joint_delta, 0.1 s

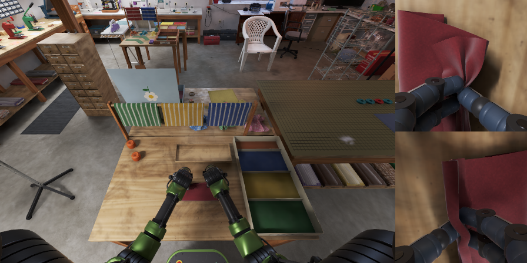R joints -23 0 92 -18 -55 -151, 504 -73 53, 1 0 -100, -100 0 -1, 0, tips 0 -6 146, 12 5 147, -12 5 147. L joints -24 -2 93 -19 -55 -150, 491 67 50, 0 -1 -100, 100 0 0, 0, tips 0 5 146, 12 -6 147, -12 -8 147. Torso joints 736. Base. Head 0 48. Camera 112 0 941, 67 0 -74, 0 -100 0

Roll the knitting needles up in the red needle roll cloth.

R504507486503506497500t500509496i500492496m500493497 L502506486501505499500t500490495i500507497m500508497 B500500500 E499500
